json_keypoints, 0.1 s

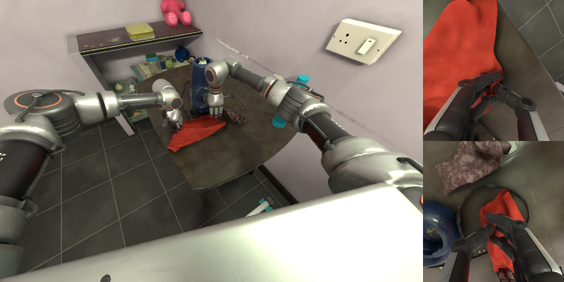R 674 -155 68, 1 0 -100, -100 6 -1, 0, tips 0 -7 144, 23 -5 144, 0 9 149, -23 -3 144. L 663 64 21, 1 0 -100, 43 90 0, 0, tips 0 6 144, 23 4 144, 0 -9 149, -23 6 144. Base. Head -12 53. Camera 121 -16 596, 58 -13 -80, -21 -98 0
{"right": {"points": [672.6, -155.0, 187.8, 683.7, -155.5, 67.9, 663.7, -154.3, 67.7], "thumb": [0.0, -7.0, 144.1], "index": [23.0, -5.2, 143.7], "middle": [0.0, 9.1, 149.0], "ring": [-23.0, -2.8, 143.8]}, "left": {"points": [662.1, 64.7, 140.8, 667.3, 73.4, 20.8, 658.6, 55.4, 20.8], "thumb": [0.0, 6.2, 143.7], "index": [23.0, 3.8, 143.9], "middle": [0.0, -9.3, 148.9], "ring": [-23.0, 6.0, 143.8]}, "base": [0.0, 0.0, 0.000], "head": [-0.216, 0.933]}

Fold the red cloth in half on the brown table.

{"right": {"points": [668.6, -158.1, 204.0, 679.6, -156.2, 84.1, 659.6, -159.4, 83.9], "thumb": [0.0, 3.4, 138.9], "index": [23.0, -4.9, 143.5], "middle": [0.0, -3.7, 143.7], "ring": [-23.0, -2.8, 143.7]}, "left": {"points": [662.0, 64.0, 137.7, 667.0, 72.7, 17.7, 658.3, 54.7, 17.7], "thumb": [0.0, -4.0, 138.6], "index": [23.0, 3.9, 143.9], "middle": [0.0, 3.6, 143.7], "ring": [-23.0, 5.6, 143.5]}, "base": [-0.1, 0.1, 0.000]}
